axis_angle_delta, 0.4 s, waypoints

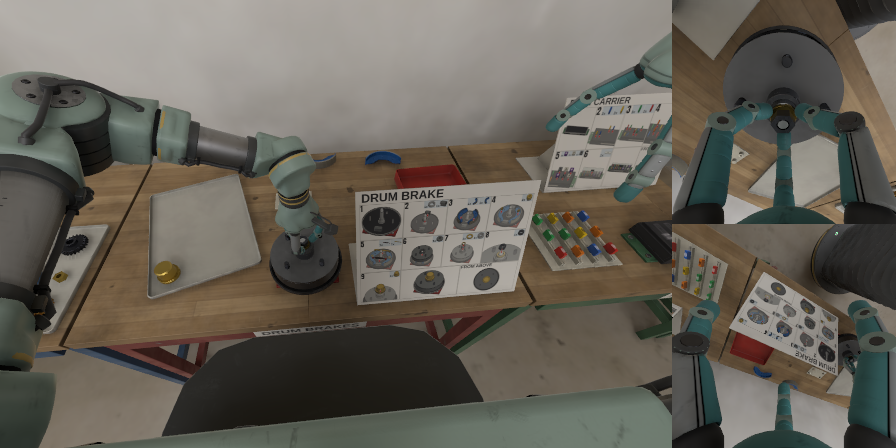R 363 -407 458, 0 0 -100, 0 100 0, 142, tips 0 -82 147, 71 41 147, -71 41 147. L 473 40 144, 0 0 -100, -98 18 0, 30, tips 0 23 147, 20 -12 147, -20 -11 147. Base. Head -5 52. Camera 101 -9 681, 61 -5 -79, -9 -100 0

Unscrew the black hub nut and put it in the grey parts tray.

right position: 0.0 0.0 0.0; rotation: -0.73 -0.64 -0.24 0.1
left position: -0.1 0.0 0.0; gripper: 0.7; thumb: 0.0 -0.8 -0.1; index: -0.6 0.3 -0.1; middle: 0.6 0.3 -0.1
base: 0.0 0.0 0.0
